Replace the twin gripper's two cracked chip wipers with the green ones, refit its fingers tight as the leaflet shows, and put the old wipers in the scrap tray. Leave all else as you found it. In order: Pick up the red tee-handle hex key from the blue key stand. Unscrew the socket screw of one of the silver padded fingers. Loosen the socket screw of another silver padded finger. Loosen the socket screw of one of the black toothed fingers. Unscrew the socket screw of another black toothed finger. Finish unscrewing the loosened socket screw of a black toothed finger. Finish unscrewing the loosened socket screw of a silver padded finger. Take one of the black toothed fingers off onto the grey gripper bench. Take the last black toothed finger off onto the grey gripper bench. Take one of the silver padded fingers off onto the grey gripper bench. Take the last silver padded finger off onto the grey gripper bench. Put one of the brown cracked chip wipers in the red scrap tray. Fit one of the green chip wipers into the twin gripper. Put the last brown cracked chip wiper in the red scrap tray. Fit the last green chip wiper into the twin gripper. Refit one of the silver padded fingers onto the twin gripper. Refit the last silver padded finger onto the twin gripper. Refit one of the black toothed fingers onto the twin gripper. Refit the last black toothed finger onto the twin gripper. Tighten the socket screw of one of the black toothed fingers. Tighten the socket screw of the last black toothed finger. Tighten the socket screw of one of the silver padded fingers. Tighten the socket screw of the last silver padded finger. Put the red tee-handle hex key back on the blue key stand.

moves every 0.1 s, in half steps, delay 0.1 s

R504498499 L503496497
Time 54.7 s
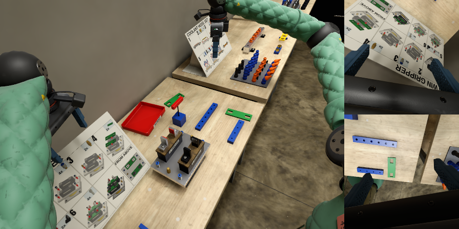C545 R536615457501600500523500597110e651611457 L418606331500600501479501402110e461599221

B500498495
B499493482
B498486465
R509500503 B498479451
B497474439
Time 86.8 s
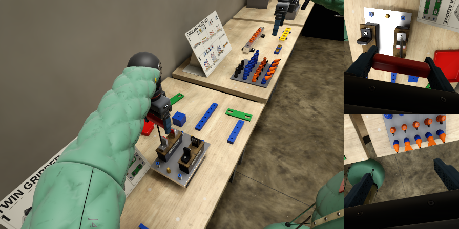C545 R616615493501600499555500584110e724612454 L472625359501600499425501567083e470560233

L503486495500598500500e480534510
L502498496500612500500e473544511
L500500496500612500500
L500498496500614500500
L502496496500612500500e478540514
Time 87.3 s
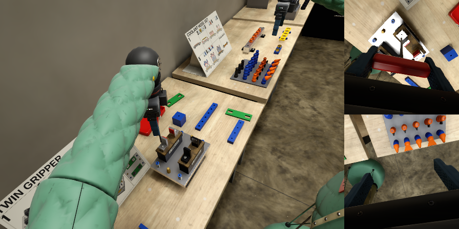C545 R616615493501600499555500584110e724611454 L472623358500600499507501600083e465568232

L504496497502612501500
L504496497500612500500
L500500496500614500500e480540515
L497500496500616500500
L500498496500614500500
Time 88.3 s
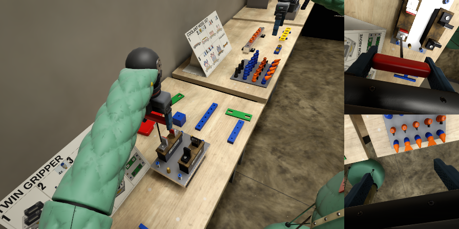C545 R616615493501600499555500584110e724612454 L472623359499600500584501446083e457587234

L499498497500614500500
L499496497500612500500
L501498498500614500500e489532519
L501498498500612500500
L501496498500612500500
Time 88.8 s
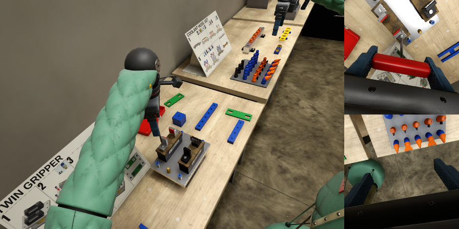C545 R616615493501600499555500584110e724612454 L472623359500600501497501400083e454596236

L500498500500614500500e491530518
L500498500500614500500
L501496498500606500500
L501498498499570502500
hold
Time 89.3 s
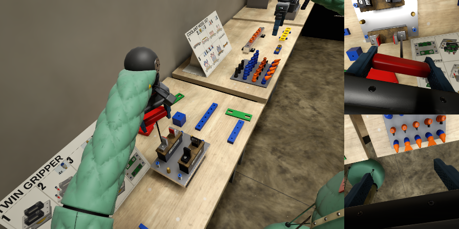C545 R616615493501600499555500584110e724612454 L472623359501600501415501447083e452603239

L502496496500504500500
hold
hold
L502510496500510500500e503486499
L502522496502520501500e505478494
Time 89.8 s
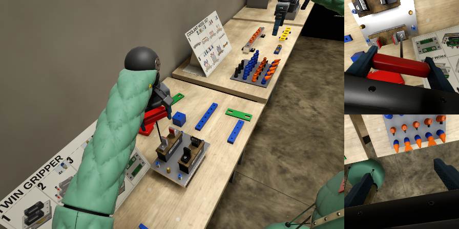C545 R616615493501600499555500584110e724612454 L472623359501600501412501452083e452604239

L500520496502524501500e503490495
L500514496500524500500
L499508497
L498506499500504500500
L501504498
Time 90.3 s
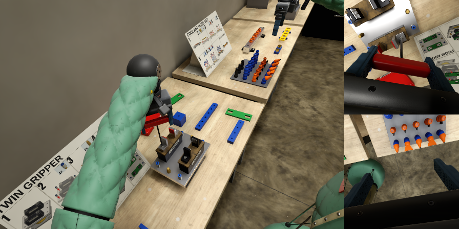C545 R616615493501600499555500584110e724612454 L472628359501600500405501467083e452602237

L502504496
hold
hold
hold
L502498496500456500500
L502498496500410500500e505482504
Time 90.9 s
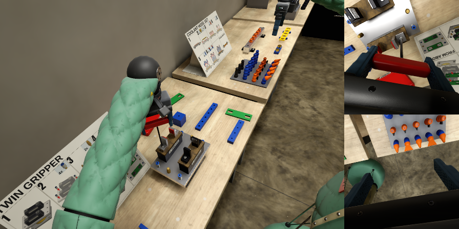C545 R616615493501600499555500584110e724612454 L472629359500600501405501467083e452602237

L502500496500388500500
L502500496501386498500e506476501
L502498496501384498500
L502498496501388498500
L502498496501388498500e507476503
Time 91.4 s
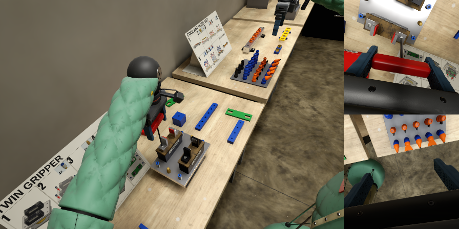C545 R616615493501600499555500584110e724612454 L472629359500600501470501404083e454596235

L502498496501388498500
L502498496502388501500
L504498497502386501500e510472502
L501498498503384499500
L501498498500388500500
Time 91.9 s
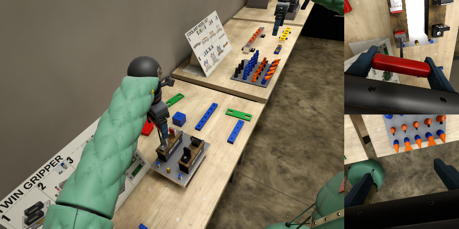C545 R616615493501600499555500584110e724612454 L472629359499600500567501426083e456588233

L501498498500386500500e511470505
L502498496502384501500
L502498496502386501500e514466502
L501498498500388500500
L501498498500386500500
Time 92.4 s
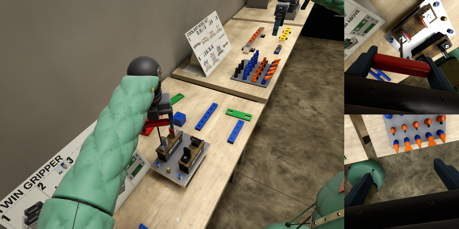C545 R616615493501600499555500584110e724612454 L472629358500600500598500519083e460580232

L501498498499388502500e515466511
L501498498500386500500
L501498498500386500500e521458512
L499498497500386500500
L501498498499384502500
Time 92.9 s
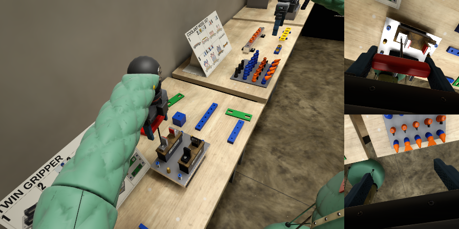C545 R616615493501600499555500584110e724612454 L472629358501600500534500594083e464570232

L501498498497384501500e523458517
L501498498500386500500
L500498496500388500500e525458516
L500498496500396500500
L499494497498442499500
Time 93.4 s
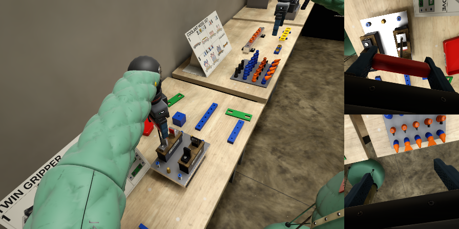C545 R616615493501600499555500584110e724612454 L472629359501600500436500576083e471559232

L501488498498490499500
L501472498500522500500
L502458496500540500500
L503466495500570500500e486520507
L503486495500598500500e474536508
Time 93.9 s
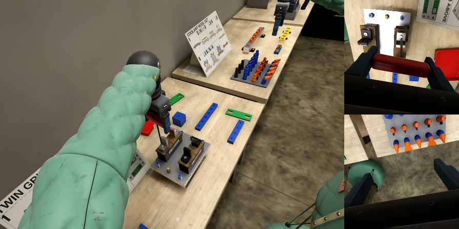C545 R616615493501600499555500584110e724612454 L472624359501600500428501570083e473556232

L502498496500612500500e469546510
L501500498500612500500
L502498496500614500500
L501496494500612500500e476542509
L501498494502614501500
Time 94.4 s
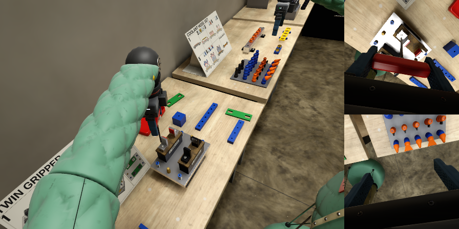C545 R616615493501600499555500584110e724612454 L472623359500600499516501599083e466567232

L502498496500614500500
L500498496500614500500e478540514
L500498496500612500500
L500498496500612500500
L502498496500612500500e482538514
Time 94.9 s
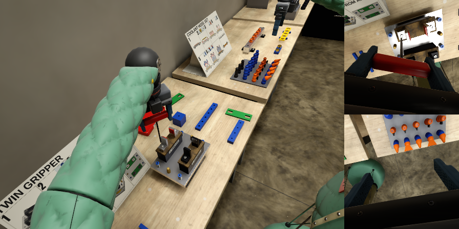C545 R616615493501600499555500584110e724612454 L472623358499600500593501536083e461577232

L500498496500614500500
L500498496500612500500e486534516
L499498497500614500500
L498496499500614500500
L498498499500612500500e486534520
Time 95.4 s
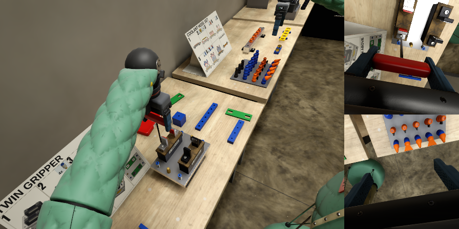C545 R616615493501600499555500584110e724612454 L472623358499600501578501438083e457586233

L498498499500612500500
L501496498500612500500e489530519
L501498498500616500500
L501496498500616500500e491530520
L501498498500614500500
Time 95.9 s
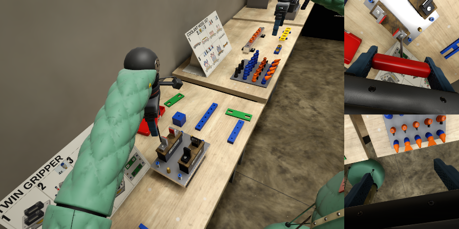C545 R616615493501600499555500584110e724612454 L472622359500600501487501401083e454594235

L501496498500612500500e492524521
L500498500499606502500
L501498498499568502500
L503498499500526500500
hold
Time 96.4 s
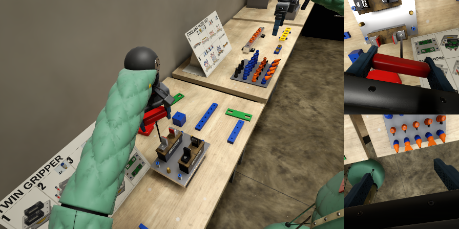C545 R616615493501600499555500584110e724612454 L472623359500600500414500449083e452600238

hold
L501510494502510501500
L501520494502520501500
L501522494500524500500
L500514496500522500500
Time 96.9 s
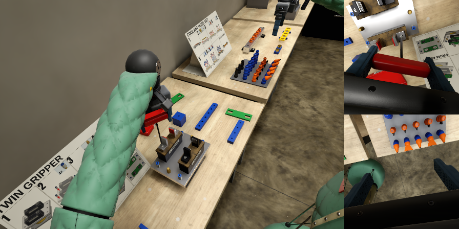C545 R616615493501600499555500584110e724612454 L472625359500600501409501458083e452603237

L502510496500514500500
L501504498
L501502498
L501504498
hold
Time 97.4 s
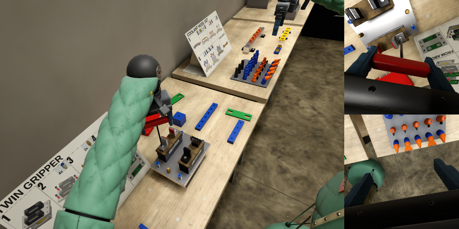C545 R616615493501600499555500584110e724612454 L472628358500600501406500467083e451605238

hold
hold
hold
hold
hold
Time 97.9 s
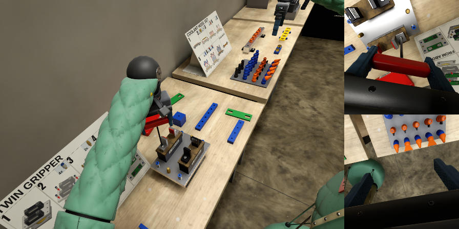C545 R616615493501600499555500584110e724612454 L472629359501600501406501467083e451605237

L500498496500456500500e502490505
L501498494500410500500
L503498495500388500500e505476498
L503498495498386499500
L503498495499386497500e506474505
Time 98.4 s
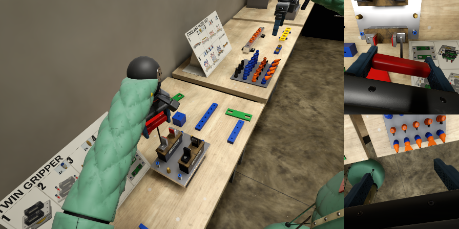C545 R616615493501600499555500584110e724612454 L472628359500600502434501425083e452602236

L502498496499386497500
L502498496500388500500
L502498496500386500500e508474506
L502498496501386498500
L502498496501388498500e509472504
